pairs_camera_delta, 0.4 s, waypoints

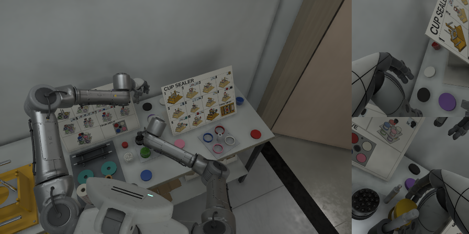R -123 76 1361, 1 57 82, -19 -80 56, 54, tips 12 11 134, 26 81 136, 7 83 135, -11 44 67. L -181 -110 1316, 1 59 81, -40 74 -53, 65, tips 12 -10 134, 25 -91 135, 7 -91 135, -11 -43 71. Base. Camera 1203, -1 -59 -81

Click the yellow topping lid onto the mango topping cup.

R: position x=+0 y=+0 z=+0 rotation rx=-0.5 ry=+0.0 rz=+0.0 grip=-2 thumb thumb_x=+0 thumb_y=+1 thumb_z=+0 index index_x=+0 index_y=+0 index_z=+1 middle middle_x=+0 middle_y=-1 middle_z=+0 ring ring_x=+0 ring_y=+0 ring_z=+0 | L: position x=+0 y=+0 z=+0 rotation rx=+0.0 ry=-0.6 rz=-0.5 grip=-1 thumb thumb_x=+0 thumb_y=+0 thumb_z=+0 index index_x=+0 index_y=+0 index_z=+0 middle middle_x=+0 middle_y=+0 middle_z=+0 ring ring_x=+0 ring_y=+0 ring_z=-1 | base forward=+0 left=+0 turn_left=+0.0
